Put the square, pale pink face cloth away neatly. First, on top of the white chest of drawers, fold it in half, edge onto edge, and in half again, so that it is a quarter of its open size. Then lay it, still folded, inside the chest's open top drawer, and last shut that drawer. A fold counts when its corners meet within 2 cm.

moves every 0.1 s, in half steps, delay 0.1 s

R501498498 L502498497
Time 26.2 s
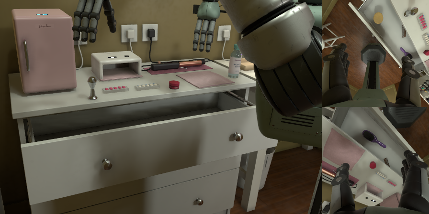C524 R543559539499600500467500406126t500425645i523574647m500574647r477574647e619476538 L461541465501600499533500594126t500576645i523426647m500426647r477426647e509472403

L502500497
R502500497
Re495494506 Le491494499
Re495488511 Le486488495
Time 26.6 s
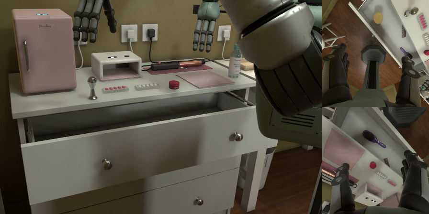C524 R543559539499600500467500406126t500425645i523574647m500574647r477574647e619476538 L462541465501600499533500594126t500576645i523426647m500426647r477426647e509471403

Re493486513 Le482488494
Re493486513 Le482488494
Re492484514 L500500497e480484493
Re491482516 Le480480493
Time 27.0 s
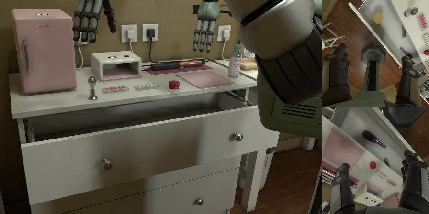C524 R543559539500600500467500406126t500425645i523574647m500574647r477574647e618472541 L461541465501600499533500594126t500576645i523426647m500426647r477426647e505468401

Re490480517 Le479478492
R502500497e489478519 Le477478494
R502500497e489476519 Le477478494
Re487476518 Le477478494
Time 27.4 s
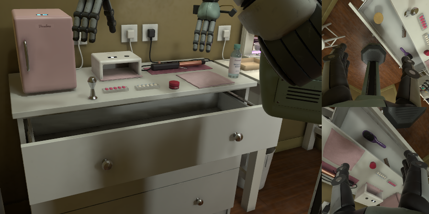C524 R543559539500600500467500406126t500425645i523574647m500574647r477574647e616467545 L461541465501600499533500594126t500576645i523426647m500426647r477426647e500462398

Re487476518 L502500497e479478495
R502498497e486476517 Le480478498
Re486476517 Le481480499
Re486478517 Le481480499
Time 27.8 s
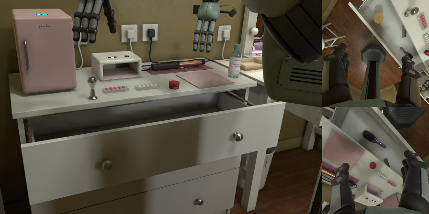C524 R543559539500600500467500406126t500425645i523574647m500574647r477574647e614462548 L462541465501600499533500594126t500576645i523426647m500426647r477426647e496457397

Re484478516 L501498498e483480500
R502496497e484476516 Le483480503
Re484476516 Le483480503
Re485480514 Le486484502
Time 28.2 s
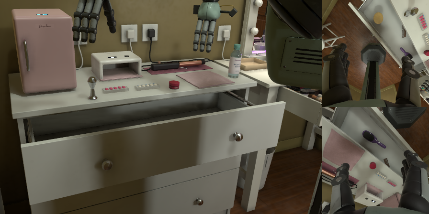C524 R543559539499600500467500406126t500425645i523574647m500574647r477574647e611458551 L461541465501600499533500594126t500576645i523426647m500426647r477426647e493453397

Re487484511 Le489488502
Re490488507 L501498496e492490504
R502496497e491488506 L501496496e495490504
Re491490506 Le495494504
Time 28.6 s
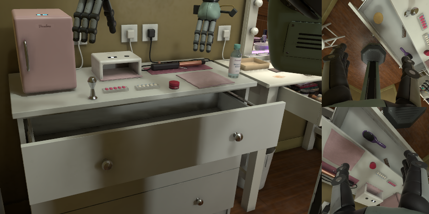C524 R543559539499600500467500406126t500425645i523574647m500574647r477574647e609454553 L461541465501600499533500594126t500576645i523426647m500426647r477426647e490449397

hold
hold
hold
hold
R510510507509492501500t500502500i500498500m500498500r500498500
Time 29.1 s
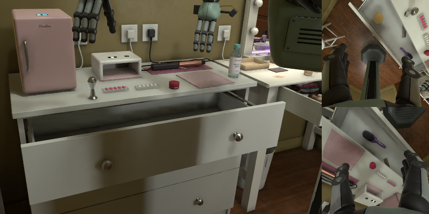C524 R543559539499600500467500406126t500425645i523574647m500574647r477574647e608453554 L461541465501600499533500594126t500576645i523426647m500426647r477426647e490449396

R518526516516482502500t500506500i500494500m500494500r500494500
R523534519517478500500t500509500i500491500m500491500r500491500
R522534521517480500500t500510500i500490500m500490500r500490500
R522534521518480503500t500510500i500490500m500490500r500490500
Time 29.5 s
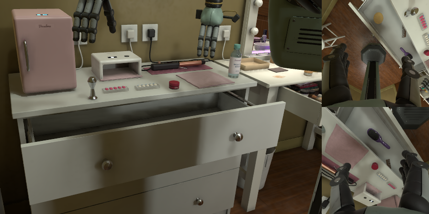C524 R546564542498600509477508403120t500430645i523567647m500567647r477567647e608454554 L461541465501600499533500594126t500576645i523426647m500426647r477426647e490449396

R520532520518478503500t500508500i500490500m500490500r500490500
R522532518519478501500t500506499i500489499m500489499r500489499
R523534519519480501500t500506499i500489499m500489499r500489499
R522534521519480501500t500506500i500489500m500489500r500489500
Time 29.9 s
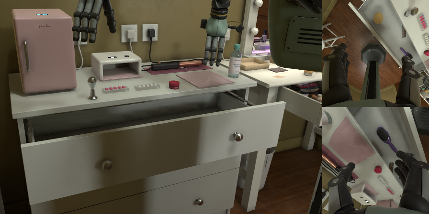C524 R551573548494597523495523403094t500441645i523553647m500553647r477553647e608460557 L462541465501600499533500594126t500576645i523426647m500426647r477426647e490449396

R520532520518478503500t500508499i500489500m500489500r500489500
R522534521518478503500t500509499i500489500m500489500r500489500
R522534521516480502500t500510500i500489500m500489500r500489500
R522534521517480500500t500510500i500495500m500495500r500495500
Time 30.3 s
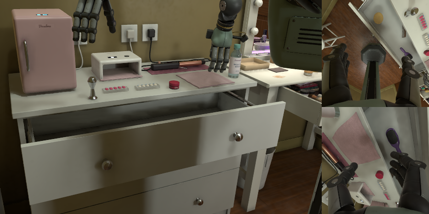C524 R554580553489594533508534406076t500448645i523542646m500542646r477542646e610464559 L461541465501600499533500594126t500576645i523426647m500426647r477426647e490449396

R520534520519478501500t500510500i500496500m500496500r500496500
R522534518519478501500t500510500
R523534519518480503500t500502500i500498500m500498500
R523534519516480502500t500511498i500493499m500493499r500493499
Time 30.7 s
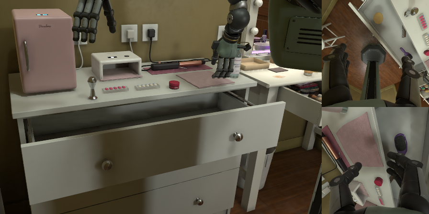C524 R559589559481588544524548415058t500460645i523535646m500535646r477535646e614470560 L461541465501600499533500594126t500576645i523426647m500426647r477426647e490449396

R523534519516478502500t500502500i500499500m500499500r500499500
R520534520518478503500t500504500i500499500m500499500r500499500
R520530520518480503500t500500501i500503501m500503501r500503501
R515518513512488501500
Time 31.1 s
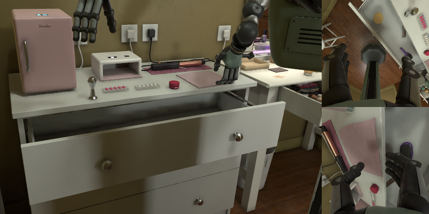C524 R563597564473581552536558427051t500464645i523532646m500532646r477533646e617474561 L461541465501600499533500594126t500576645i523426647m500426647r477426647e490449396

hold
hold
hold
hold
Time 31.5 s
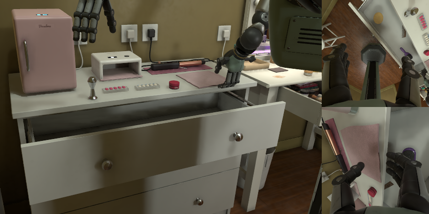C524 R564599566471579553538561430053t500464645i523534647m500534647r477534647e617475561 L461541465501600499533500594126t500576645i523426647m500426647r477426647e490449396

R502498497
R502510497
R498530496
R496544495
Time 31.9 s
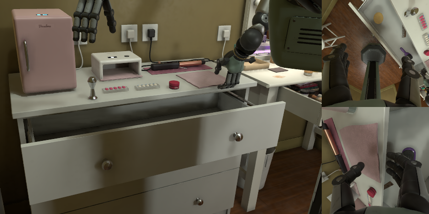C524 R564602565471579553538561430053t500464645i523534647m500534647r477534647e618479562 L461541465501600499533500594126t500576645i523426647m500426647r477426647e490449396

R498542496
R500536497
R501528496
R504518491
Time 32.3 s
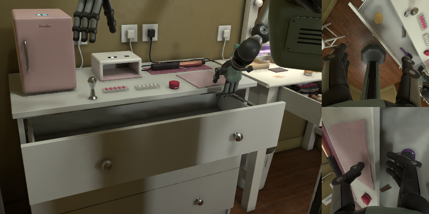C524 R563610565471579553538561430053t500464645i523534647m500534647r477534647e619487563 L461541465501600499533500594126t500576645i523426647m500426647r477426647e490449396

R510508483
R512506479t500504500
R515504476
R514504473t500508500
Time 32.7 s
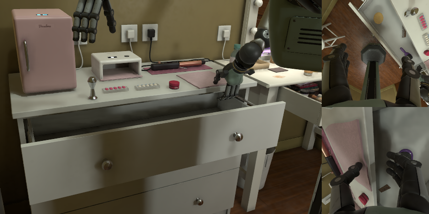C524 R565611563470579554537562431058t500458645i523534647m500534647r477534647e620491563 L461541465501600499533500594126t500576645i523426647m500426647r477426647e490449396

R515504472t500509499
R512498484t500510499
R500486503t500512499
R491478516t500511499 L501498498
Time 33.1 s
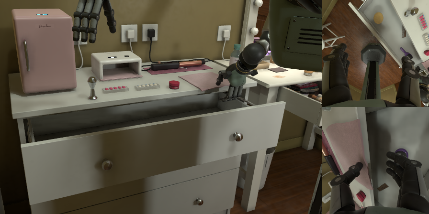C524 R566610560470579554537561430053t500463645i523534647m500534647r477534647e620492563 L462541465501600499533500594126t500576645i523426647m500426647r477426647e490449397

R490472520t500508499
R495478514t500499500
R499488504t500496501
R501496498t500495501
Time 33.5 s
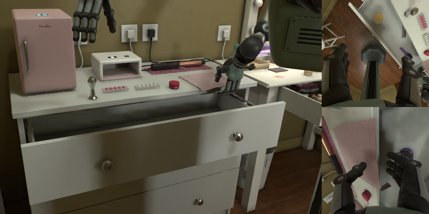C524 R564606563471579553538561430049t500468645i523534647m500534647r477534647e619484562 L461541465501600499533500594126t500576645i523426647m500426647r477426647e490449396

hold
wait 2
Rt500499500
R501496496
R502496494
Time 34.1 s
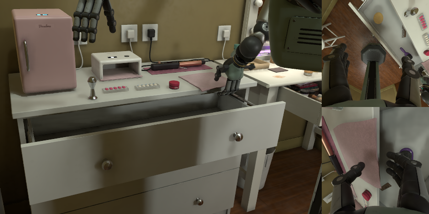C524 R564606563471579553538561430052t500465645i523534647m500534647r477534647e619484562 L461541465501600499533500594126t500576645i523426647m500426647r477426647e490449396

hold
hold
hold
Rt500518500i500489500m500489500r500489500
Rt500520499i500491502m500484497r500491502
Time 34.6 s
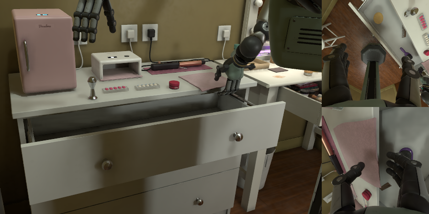C524 R564606563471579553538561430048t500467645i523532647m500532647r477533647e619484562 L461541465501600499533500594126t500576645i523426647m500426647r477426647e490449396

Rt500520499i500491502m500484497r500491502
Rt500520496i500490500m500485496r500490500
Rt500517496i500488499m500487497r500488499
Rt500512497i500488498m500488497r500488498
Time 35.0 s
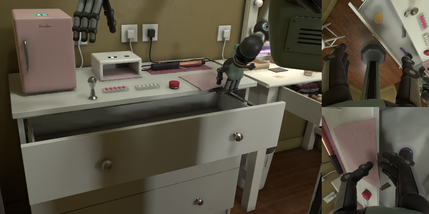C524 R564606563471579553538561430010t500488644i523522648m500515644r477522648e619484562 L461541465501600499533500594126t500576645i523426647m500426647r477426647e490449396

Ri500490498m500489497r500490498
Rm500488497
Rm500488496
Rm500487495
Ri500499500r500499500
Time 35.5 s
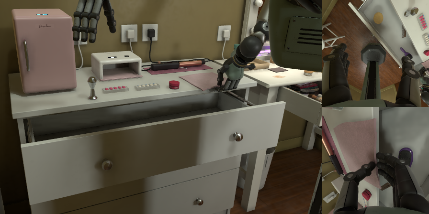C524 R564606563471579553538561430000t500492644i523510646m500510644r477510646e619484562 L461541465501600499533500594126t500576645i523426647m500426647r477426647e490449396

Rm500488495
R500496500498498499500
R495488504491498496500
R493478507483500493500
R493470513478500486500
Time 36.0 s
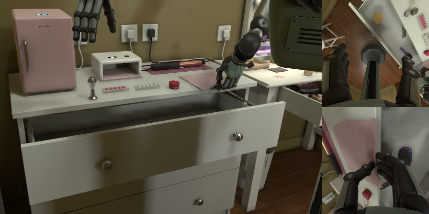C524 R563604564472584548540555427000t500491644i523510646m500509644r477510646e618478561 L462541465501600499533500594126t500576645i523426647m500426647r477426647e490449397

R494466518471500482500
R494466523468502482500
R490470525467502481500
R487476528467502481500
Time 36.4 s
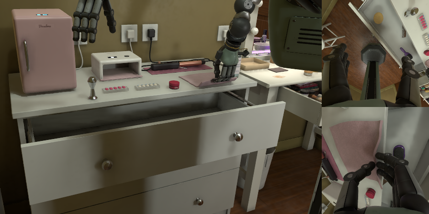C524 R562598567483594530545535418000t500491644i523510646m500509644r477510646e617469559 L461541465501600499533500594126t500576645i523426647m500426647r477426647e490449396

R482480532467500481500
R480486535467500481500e474524516
R476490544467500481500e458534521
R475492549468500482500
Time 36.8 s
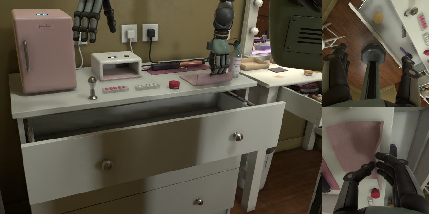C524 R557594576499600503548503412000t500491644i523510646m500509644r477510646e611471561 L462541465501600499533500594126t500576645i523426647m500426647r477426647e490448396

R478496544473502486500
R484496536480502490500
R490496517489500495500
R495496504
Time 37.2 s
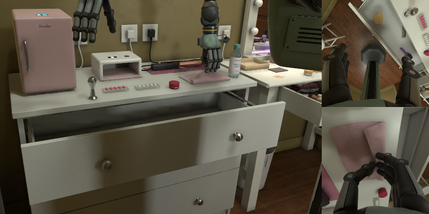C524 R553594584507599487547485413000t500491644i523510646m500509644r477510646e603477564 L461541466501600499533500594126t500576645i523426647m500426647r477426647e490448396

hold
hold
R502498497502500501500
hold
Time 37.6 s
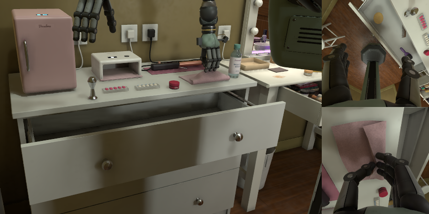C524 R553594584507599487547485413000t500491644i523510646m500509644r477510646e601476564 L462541465501600499533500594126t500576645i523426647m500426647r477426647e490448396

hold
R501496498
hold
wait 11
R493500517498500499500
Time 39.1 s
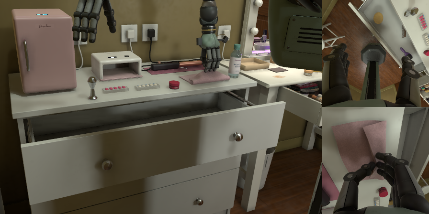C524 R553594584507599487547485413000t500491644i523510646m500509644r477510646e601476564 L461541465501600499533500594126t500576645i523426647m500426647r477426647e490448396

R483504537495500496500
R478508544495500496500
R477512542497500498500
R480514535498500499500
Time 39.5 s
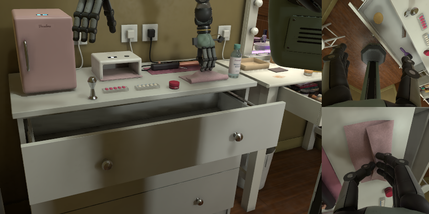C524 R548596593509598483547481414000t500491644i523510646m500509644r477510646e588478564 L461541465501600499533500594126t500576645i523426647m500426647r477426647e490448396

R485514528
R490514525
R492514521
R495508511
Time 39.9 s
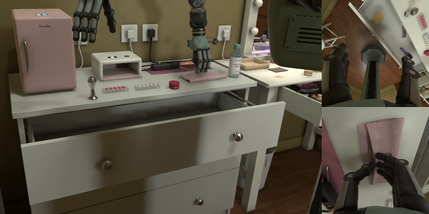C524 R545600599509598483547480414000t500491644i523510646m500509644r477510646e579482564 L462541465501600499533500594126t500576645i523426647m500426647r477426647e490448396

hold
hold
hold
hold
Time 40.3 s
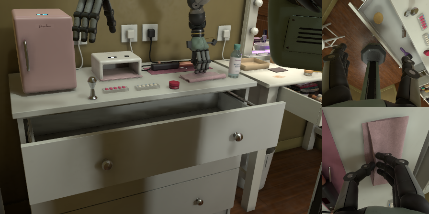C524 R544601599509598483547481414000t500491644i523510646m500509644r477510646e579482564 L461541465501600499533500594126t500576645i523426647m500426647r477426647e490448396

R501498498
hold
hold
R497496498
R493496500
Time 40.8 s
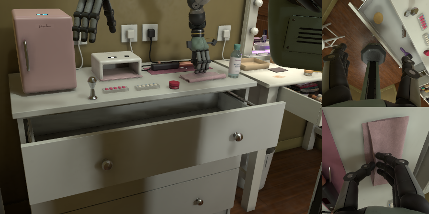C524 R544601599509598483547481414000t500491644i523510646m500509644r477510646e579482564 L461541465501600499533500594126t500576645i523426647m500426647r477426647e490448396

hold
R498498499
hold
hold
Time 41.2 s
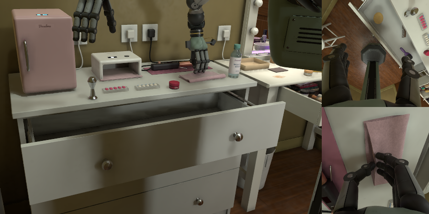C524 R543601600509598483547481414000t500491644i523510646m500509644r477510646e578483563 L461541465501600499533500594126t500576645i523426647m500426647r477426647e490448396

hold
hold
R502496497
R502494497
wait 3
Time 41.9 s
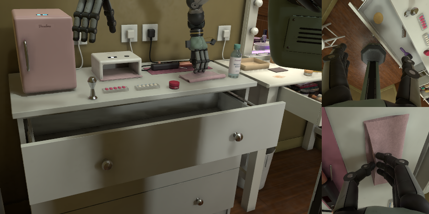C524 R543600600509598483547481414000t500491644i523510646m500509644r477510646e578482563 L461541465501600499533500594126t500576645i523426647m500426647r477426647e490448396

Rt500492501i500505500m500505503r500504500
Rt500486501i500508500m500510503r500508500
Rt500481501i500511500m500515503r500511500
Ri500512500m500513500r500512500
Rt500489500i500512500m500511500r500512500
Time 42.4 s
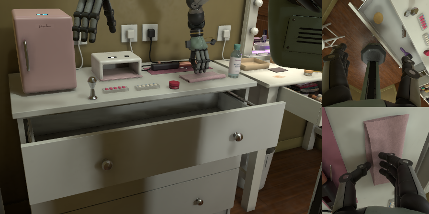C524 R543600600509598483547481414029t500476645i523520646m500522647r477520646e578482563 L461541465501600499533500594126t500576645i523426647m500426647r477426647e490448396

Rt500491500i500512500m500510499r500512500
Rt500490500i500512500m500510500r500512500
Rt500489500i500512500m500511500r500512500
Rt500488500i500512500m500511500r500512500
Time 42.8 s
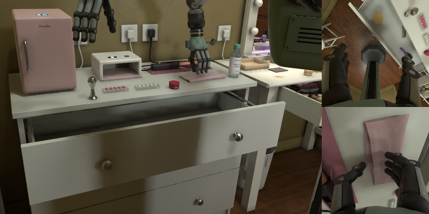C524 R543600600509598483547481414051t500465645i523534646m500534647r477534646e578482563 L461541465501600499533500594126t500576645i523426647m500426647r477426647e490448396

Rt500489500i500510500m500511500r500511500
Ri500507500
Rm500504500
hold
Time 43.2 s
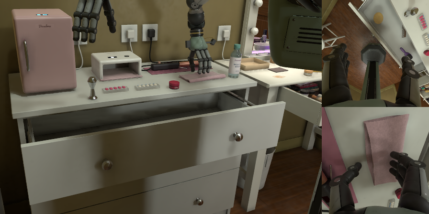C524 R543600600509598483547481414070t500456645i523543646m500543647r477543646e578482563 L461541465501600499533500594126t500576645i523426647m500426647r477426647e490448396

hold
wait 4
R502488497503502502500
R503468492509504504500
R505460489513514507500
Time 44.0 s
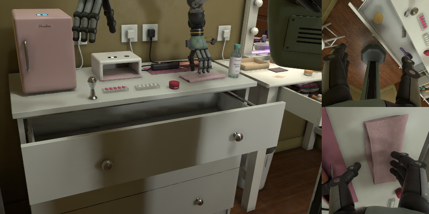C524 R543599600508599485546483413071t500455645i523544646m500544647r477544646e579482564 L461541465501600499533500594126t500576645i523426647m500426647r477426647e490448396

R508468486512532504500
R509480484510552500500
R507488483508568499500
R508492481508578499500
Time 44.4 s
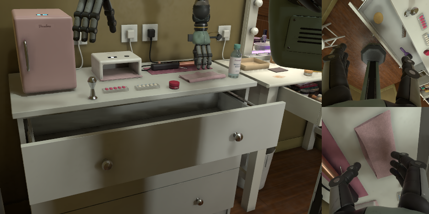C524 R545593597503600492519492402072t500455645i523544646m500544647r477544646e592478564 L462541465501600499533500594126t500576645i523426647m500426647r477426647e490448396

R510494480508586499500
R511494481507586497500
R511494481507586497500e533530502
R510496483507582497500
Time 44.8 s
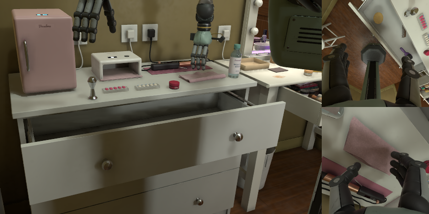C524 R547592594500600497448497415072t500455645i523544646m500544647r477544646e605485565 L462541465501600499533500594126t500576645i523426647m500426647r477426647e490448396

R509496484506574499500
R508496486506558499500
R507496487504546498500
R504496491501530498500
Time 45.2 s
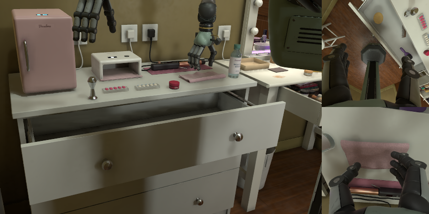C524 R548592591500600500417500444072t500455645i523544646m500544647r477544646e610489565 L461541465501600499533500594126t500576645i523426647m500426647r477426647e490448396

hold
R502498497500502500500
hold
hold
R504514501
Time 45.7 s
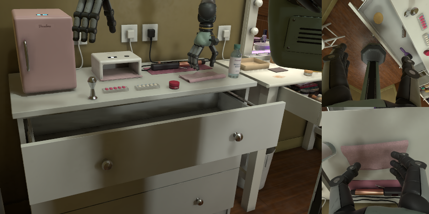C524 R548592591500600500412500452072t500455645i523544646m500544647r477544646e610490565 L461541465501600499533500594126t500576645i523426647m500426647r477426647e490448396

R505532504
R506538505
R505534504
R503526500
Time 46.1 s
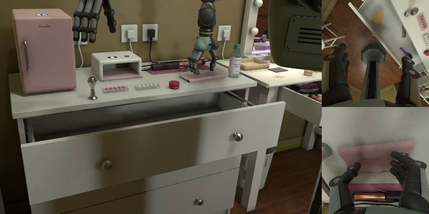C524 R548599592501600500412501452072t500455645i523544646m500544647r477544646e606489566 L461541465501600499533500594126t500576645i523426647m500426647r477426647e490448396

R502520497502496501500
R500510490502478501500
R497502483500458500500
R498502479500448500500t500499500m500501500
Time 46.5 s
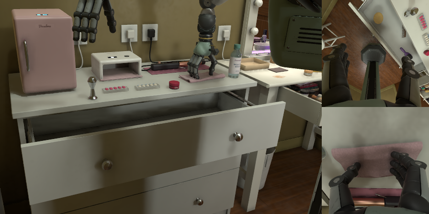C524 R548603591500600500418500442071t500455645i523544646m500543647r477544646e604488566 L462541465501600499533500594126t500576645i523426647m500426647r477426647e490448396

R496502478500442500500
R498502476498440499500r500501501
R499502474500438497500e487494501
R498502476501438498500m500502501e487496501
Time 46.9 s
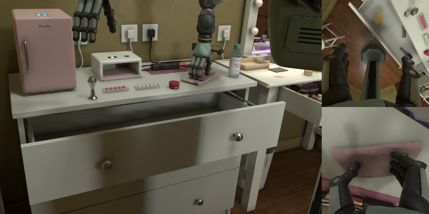C524 R546603587500600500450500413072t500454645i523544646m500543646r477544647e603486566 L461541465501600499533500594126t500576645i523426647m500426647r477426647e490448396

R499502477500440500500m500502500e486488499
R500502476498440499500e478484499
R498502476500438500500i500501501m500502500
R498502476501438498500r500502500
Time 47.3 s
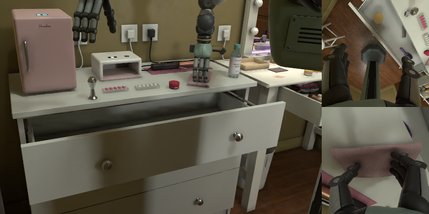C524 R545603583499600500494500400072t500454645i523544646m500544646r477544647e602484565 L462541465501600499533500594126t500576645i523426647m500426647r477426647e490448396

R498500476501440498500
R499502477500444500500m500502500
R498498482500454500500r500502500
R502482487503472500500
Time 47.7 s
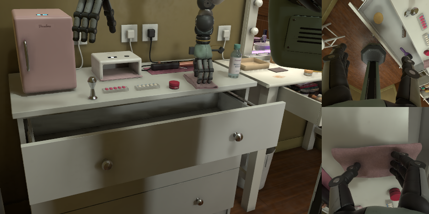C524 R544603578499600500535500406072t500454645i523544647m500544646r477544647e598480565 L461541465501600499533500594126t500576645i523426647m500426647r477426647e490448396

R504464491506490502500
R511458478516498509500e546488494
R516466460525498513500i500499499m500499500r500499500
R521478446531498515500
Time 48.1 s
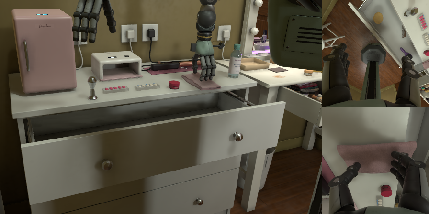C524 R545597575495600508543510410074t500454645i523545647m500545646r477545647e608478564 L461541465501600499533500594126t500576645i523426647m500426647r477426647e490448396

R525488441534500515500
R525494441536500516500
R525496441536500516500
R523496448531500515500
